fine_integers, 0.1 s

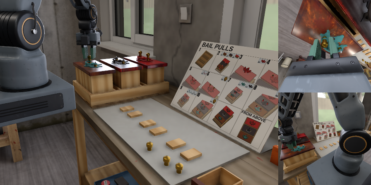R 386 220 189, 0 0 -100, 69 -72 0, 25. Base. Camera -81 -795 376, 56 76 -32, 80 -60 0
38611,21974,18873,-29125,-11720,24,2529,0,0,0

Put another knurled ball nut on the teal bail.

38607,21368,20121,-28890,-12290,24,2829,-2,1,2
